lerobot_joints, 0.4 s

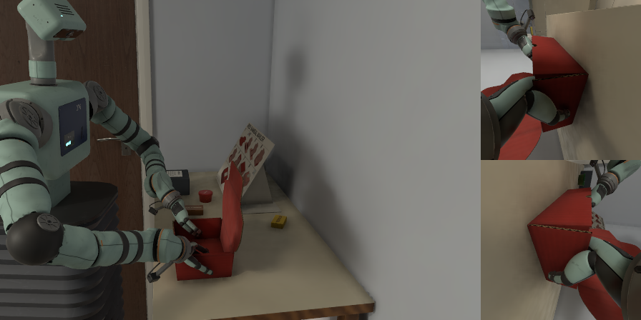R joints 36 57 -66 103 45 -12 -38, 467 -148 31, 71 10 -70, -6 100 8, 20, tips 13 23 105, 17 55 106, 4 55 105. L joints 32 42 -69 114 6 -53 24, 414 63 27, 68 13 -73, -26 96 -7, 7, tips 9 -29 103, 18 -48 104, 4 -50 104. Torso joints 331. Base. Camera 529 -1097 610, 1 96 -28, 100 0 3
{"right_j1.pos": 35.9, "right_j2.pos": 56.6, "right_j3.pos": -65.7, "right_j4.pos": 102.6, "right_j5.pos": 45.4, "right_j6.pos": -11.9, "right_j7.pos": -37.7, "right_grip.pos": 25, "right_thumb_x.pos": 12.9, "right_thumb_y.pos": 22.8, "right_thumb_z.pos": 104.6, "right_index_x.pos": 17.5, "right_index_y.pos": 55.2, "right_index_z.pos": 105.6, "right_middle_x.pos": 3.7, "right_middle_y.pos": 55.4, "right_middle_z.pos": 105.2, "left_j1.pos": 32.5, "left_j2.pos": 41.8, "left_j3.pos": -69.3, "left_j4.pos": 114.1, "left_j5.pos": 5.8, "left_j6.pos": -53.1, "left_j7.pos": 24.2, "left_grip.pos": 9, "left_thumb_x.pos": 9.2, "left_thumb_y.pos": -29.4, "left_thumb_z.pos": 103.1, "left_index_x.pos": 17.5, "left_index_y.pos": -48.2, "left_index_z.pos": 103.7, "left_middle_x.pos": 3.8, "left_middle_y.pos": -50.5, "left_middle_z.pos": 103.8, "t1.pos": 331.1, "forward.pos": 0.0, "left.pos": 0.0, "turn_left.pos": 0.0}

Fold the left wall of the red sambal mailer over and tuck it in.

{"right_j1.pos": 36.2, "right_j2.pos": 56.7, "right_j3.pos": -66.0, "right_j4.pos": 102.4, "right_j5.pos": 45.5, "right_j6.pos": -11.6, "right_j7.pos": -37.9, "right_grip.pos": 25, "right_thumb_x.pos": 12.7, "right_thumb_y.pos": 22.6, "right_thumb_z.pos": 104.3, "right_index_x.pos": 17.4, "right_index_y.pos": 55.3, "right_index_z.pos": 105.5, "right_middle_x.pos": 3.7, "right_middle_y.pos": 55.5, "right_middle_z.pos": 105.2, "left_j1.pos": 31.9, "left_j2.pos": 41.9, "left_j3.pos": -69.9, "left_j4.pos": 113.5, "left_j5.pos": 1.3, "left_j6.pos": -52.0, "left_j7.pos": 25.1, "left_grip.pos": 5, "left_thumb_x.pos": 9.5, "left_thumb_y.pos": -30.7, "left_thumb_z.pos": 102.7, "left_index_x.pos": 17.4, "left_index_y.pos": -47.0, "left_index_z.pos": 103.3, "left_middle_x.pos": 3.9, "left_middle_y.pos": -50.2, "left_middle_z.pos": 103.5, "t1.pos": 330.4, "forward.pos": 0.0, "left.pos": 0.1, "turn_left.pos": 0.0}
